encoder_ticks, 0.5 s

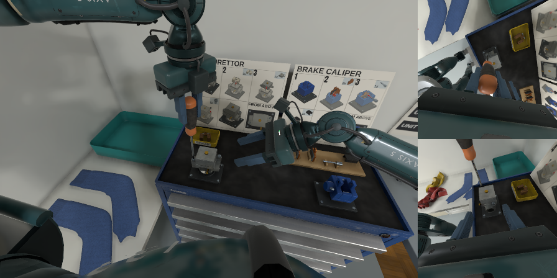R joints 67 40 -75 106 -73 47 -42, 431 15 125, -3 83 -56, 100 3 0, 66. L joints 123 38 -106 108 -66 88 122, 413 144 234, 2 3 -100, 83 -55 0, 29. Torso joints 500. Base. Head 15 44. Camera 108 20 472, 70 18 -70, 25 -97 0
2814,2506,1193,3249,1219,2583,1569,66,3442,2481,839,3277,1293,3047,3437,29,500,0,0,2048,2213,2550

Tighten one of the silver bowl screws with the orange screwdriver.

2814,2505,1193,3248,1220,2584,1569,66,3373,2505,918,3285,1255,3082,2678,0,500,0,0,2048,2214,2550
